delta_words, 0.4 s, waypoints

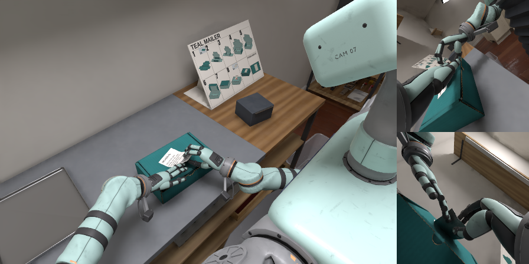R -31 616 533, -75 53 41, -46 -85 25, 17, tips 13 24 104, 18 54 105, 4 54 105. L -93 666 447, 18 96 21, -61 27 -75, 25, tips 47 -87 62, 22 -120 81, 4 -129 86. Base. Camera 1575, 0 68 73, 100 0 0

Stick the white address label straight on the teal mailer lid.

R left 1 down 1 close 8t500504500i500496500m500495500 L close 1t500500500i500500500m500500500
